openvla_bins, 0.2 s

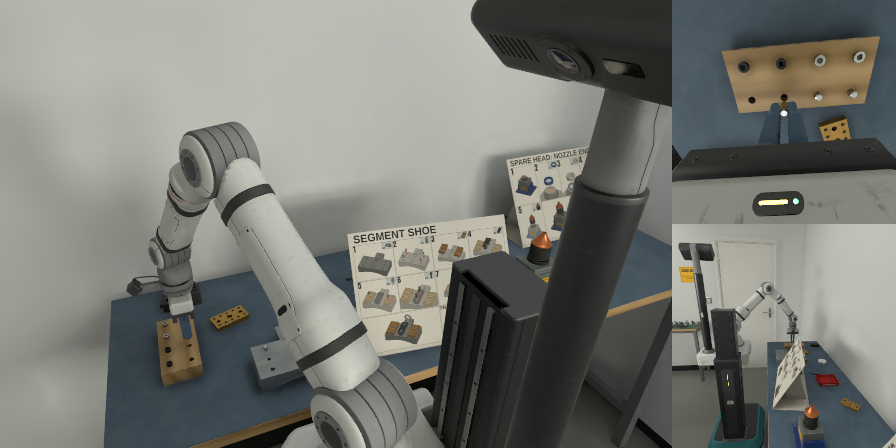R -349 249 1067, 0 88 48, -38 -45 81, 8. Base. Camera 806, 0 -88 -47

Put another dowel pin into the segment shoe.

135 126 123 128 137 133 1 128 128 128
